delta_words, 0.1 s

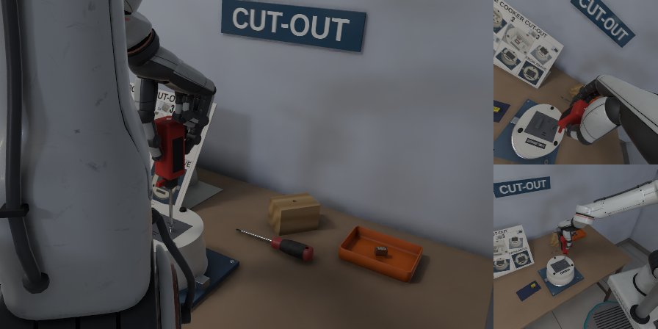R -122 301 770, 0 100 1, 61 0 79, 36, tips 21 38 176, 33 95 178, 9 95 177, -14 61 80, -31 60 72. Base. Camera 590, 2 39 92, 100 -5 0

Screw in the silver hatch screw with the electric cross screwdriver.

R right 1 down 5 near 1 tipaway 0 close 14t502526493i498486496m499486495r500500500l500500500 B500500500
